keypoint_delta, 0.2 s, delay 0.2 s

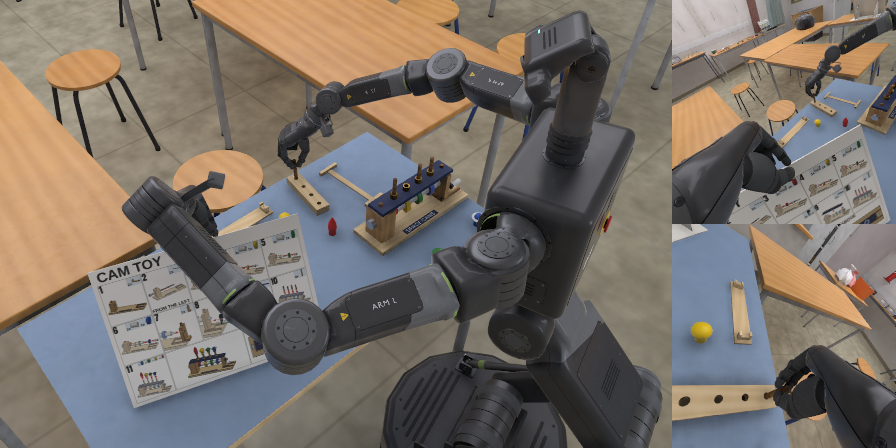R -116 1060 1266, 1 100 0, -100 1 -7, 3, tips 16 38 124, 21 55 125, 4 56 125, -10 40 66, -22 40 60. L -240 825 797, 33 94 10, 29 0 -96, 0, tips 15 -38 125, 16 -55 126, 6 -43 74, -10 -40 66, -21 -39 59. Base. Camera 1878, 0 72 70, 100 0 0

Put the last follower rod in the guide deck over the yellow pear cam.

R500495500496501499505501499t498503500i499499500m500498498r500500500l500500500 L500500500t500500500i501500500m500500500r500501499l500500500 B500500500
